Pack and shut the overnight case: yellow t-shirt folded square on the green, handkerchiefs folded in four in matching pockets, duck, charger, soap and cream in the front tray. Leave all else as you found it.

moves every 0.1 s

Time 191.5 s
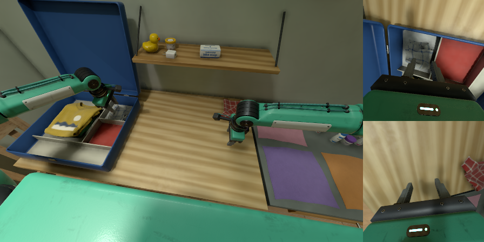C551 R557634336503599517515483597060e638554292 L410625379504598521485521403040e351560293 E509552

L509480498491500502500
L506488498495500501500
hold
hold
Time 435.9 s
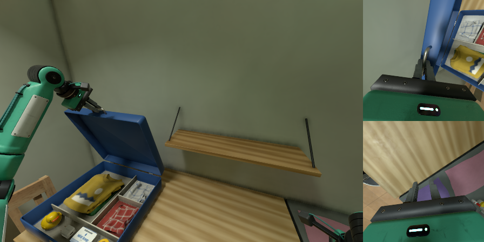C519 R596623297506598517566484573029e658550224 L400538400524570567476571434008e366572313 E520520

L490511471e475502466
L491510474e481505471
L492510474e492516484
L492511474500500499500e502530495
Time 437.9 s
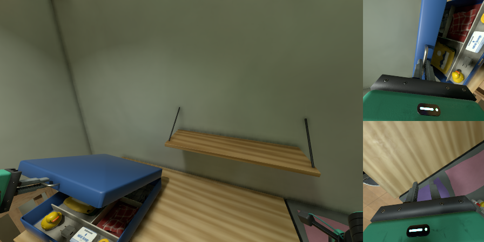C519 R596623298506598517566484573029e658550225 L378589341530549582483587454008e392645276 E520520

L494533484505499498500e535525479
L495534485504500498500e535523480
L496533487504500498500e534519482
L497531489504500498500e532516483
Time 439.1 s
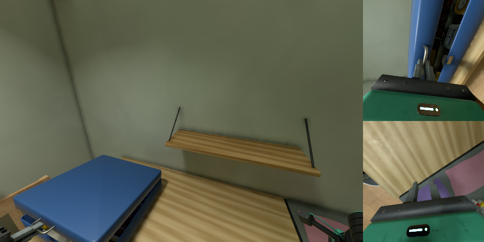C519 R596623298506598517566484573029e658550225 L374626328531536588488593466008e425661252 E520520

L500518497501500499500e503500470
L501516498501500499500e501500472
L501514498e503500481
L501513498
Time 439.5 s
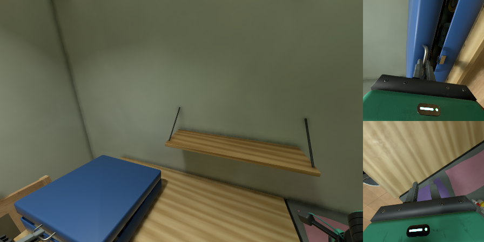C519 R597623298506598517566484573029e658550225 L373633327531535588489594467008e426661241 E520520

L502513498
R500500499 L502512499
L503510499
L503509499
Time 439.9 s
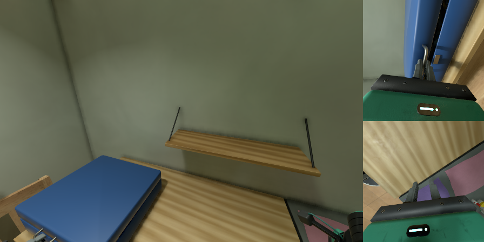C519 R596623298506598517566484573029e658550225 L373638326531535588489594467008e429661239 E520520

L503507499501501499500
L503504499
hold
L503499499500501500500
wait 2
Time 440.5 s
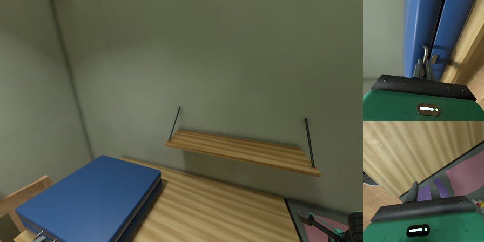C519 R596623298506598516566484573029e658550225 L373640326531534589489594468008e430661238 E520520

L503500500
L503502499
L503504499
L503504499
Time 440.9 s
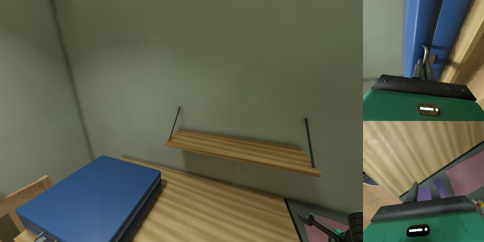C519 R596623298506598516566484573029e658550225 L373642326531534589489594468008e431661238 E520520

L503503499
L503504499
hold
hold
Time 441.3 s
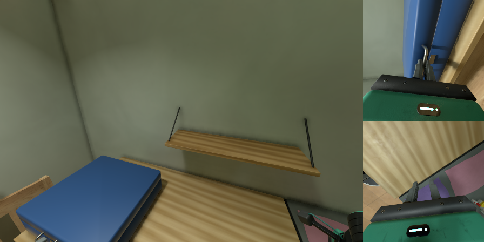C519 R596623298506598517566484573029e658550225 L373642326531533589489594469008e431661238 E520520

L503506499499501500490
L503507499
L503508499e505501503
L503510499
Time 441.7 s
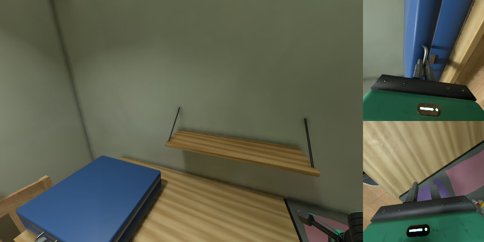C519 R596623298506598517566484573029e658550225 L373642326531532589489595469008e431661239 E520520

L503511499
L503512499
hold
hold
L503509499
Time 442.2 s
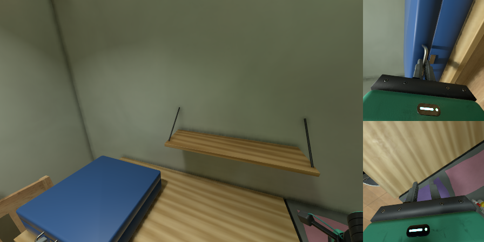C519 R596624298506598517566484573029e658550226 L373642326531532590489595470008e431661239 E520520

L503505499
L503502500
L503500500498501500509
L503499500
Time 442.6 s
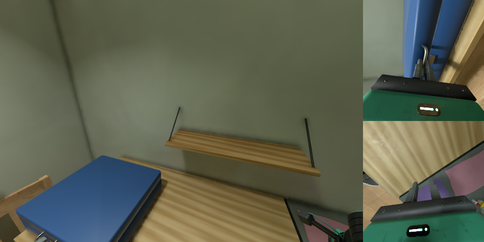C519 R596623298506598517566484573029e658550225 L373642326531534589489594468008e431661238 E520520

L503499500499501500515
L502500500500501500507
hold
hold
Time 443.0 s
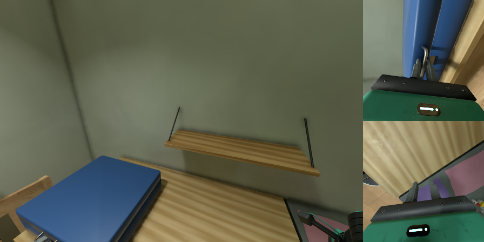C519 R596623298506598517566484573029e658550225 L374642326532534589489594468015e431661238 E520520

L500500499500500500508
L500499499
L500499499500500500509
L499499498
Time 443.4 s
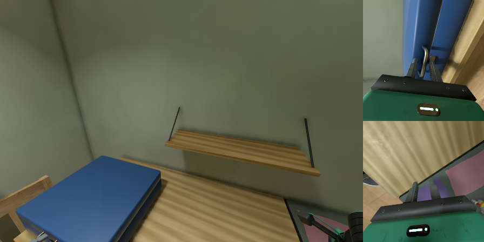C519 R596623298506598517566484573029e658550225 L374642326532534588489594468032e431661238 E520520

L499499497500500499509
L497498492
L494496486500500500510
L492492480
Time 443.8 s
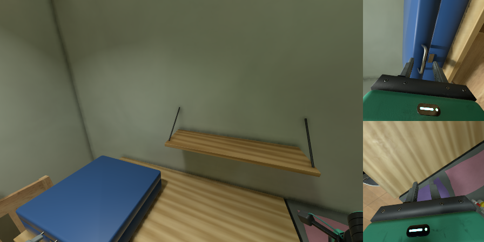C519 R596623298506598517566484573029e658550225 L372641323532534588489594468051e430661236 E520520

L492490477500501500509e494498491
L493488477499501500500
L494486478498500501507
L496481477497500502500e483491470
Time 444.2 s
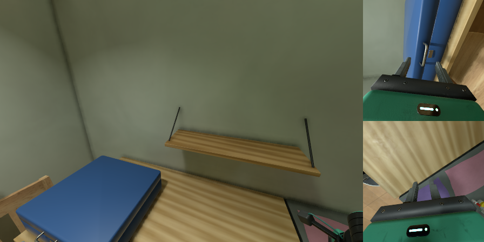C519 R596623298506598517566484573029e658550225 L369635312531536588488593466067e427659231 E520520

L498475476496500501508e479487465
L500470475495500501500
L502467476495500502507
L502467478496500502500e476482469
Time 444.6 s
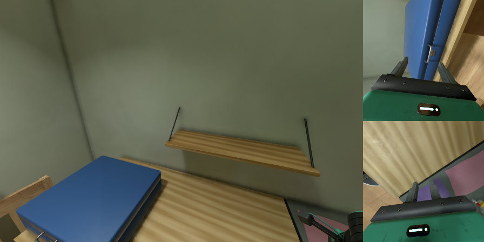C519 R596623298506598517566484573029e658550225 L370622302530544585485590459082e418654219 E520520

L502469480496500501508e475479466
L502473481496501501500
L501479484496501501500
L500488491
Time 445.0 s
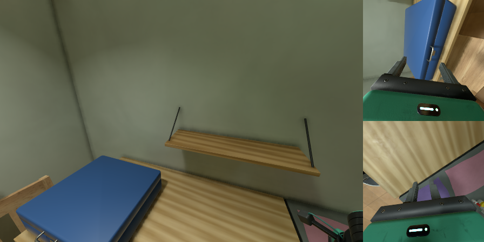C519 R596623298506598517566484573029e658550226 L371611295530550581483587453090e409646208 E520520

hold
L500500499500500500500
hold
E500502
E504519
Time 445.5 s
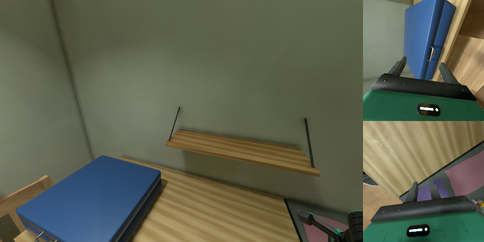C519 R596623298506598517566484573029e658550226 L371611295530550581483587453090e408645207 E520520

E510547
E517576
E520590
E518582
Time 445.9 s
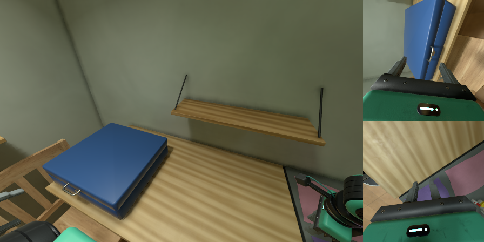C534 R600617295507598516570484569029e658544219 L375605305535550579481587454090e407639215 E523535

E512555
hold
hold
hold
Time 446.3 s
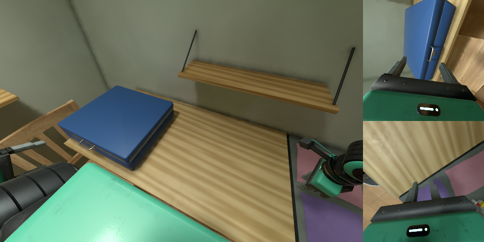C545 R603613294508598516573484566029e657540215 L379601313538550578479587455090e406635222 E526546

hold
hold
hold
hold
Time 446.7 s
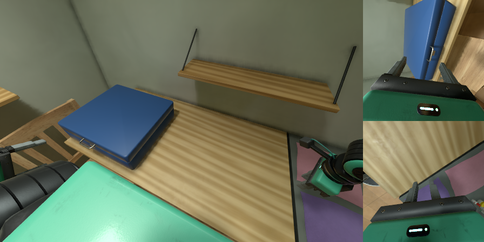C545 R603613294508598516573484566029e657540215 L379601313538550578479587455090e406635222 E526546

hold
hold
hold
hold
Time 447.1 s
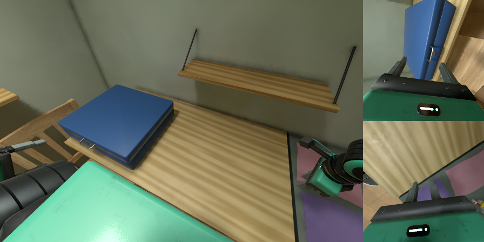C545 R603613294508598516573484566029e657540215 L379601313538550578479587455090e406635222 E526546

done
